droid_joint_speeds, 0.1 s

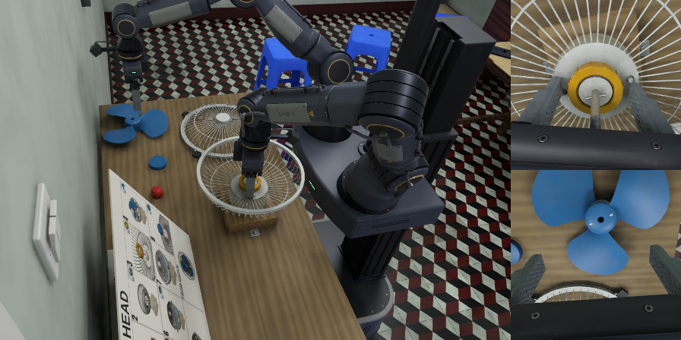R joints 0 49 -9 55 -14 75 -3, 618 -290 932, 0 0 -100, 1 -100 0, 110. L joints 8 31 40 115 -43 60 -139, 375 95 915, 0 0 -100, 29 96 0, 69. Torso joints 480. Base. Camera 623 794 1678, -25 -67 -70, -96 27 9

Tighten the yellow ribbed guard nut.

[0.00, 0.00, 0.00, 0.00, 0.00, 0.00, 0.00, 0.00, 0.03, -0.01, 0.01, 0.01, 0.00, -0.02, -0.05, 0.37, 0.000, 0.000, 0.000, 0.00]
